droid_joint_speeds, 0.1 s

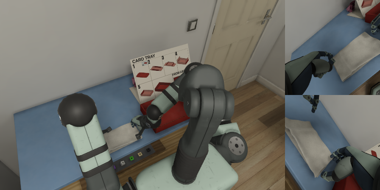R joints 117 14 60 127 62 31 8, 437 -40 74, 4 1 -100, 98 19 4, 48, tips 13 9 104, 17 70 105, 3 70 105, -11 70 102. L joints 149 -2 -4 129 -14 6 8, 438 159 103, -20 -24 -95, -98 -4 21, 0, tips 27 -65 79, 24 -92 102, 5 -33 54, -8 -32 49. Torso joints 764. Base. Camera -87 206 911, 62 -33 -71, -47 -88 0

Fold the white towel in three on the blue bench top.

[0.00, 0.00, 0.00, -0.01, 0.00, 0.00, 0.00, 0.40, 0.000, 0.000, 0.000, 0.000, 0.000, 0.000, 0.000, 0.000, 0.000, 0.000, 0.000, 0.000, -0.04, -0.21, 0.10, 0.16, 0.06, 0.55, -0.35, 1.00, 0.000, 0.000, 0.000, 0.000, 0.000, 0.000, 0.000, 0.000, 0.000, 0.000, 0.000, 0.000, 0.000, 0.000, 0.000, 0.00]
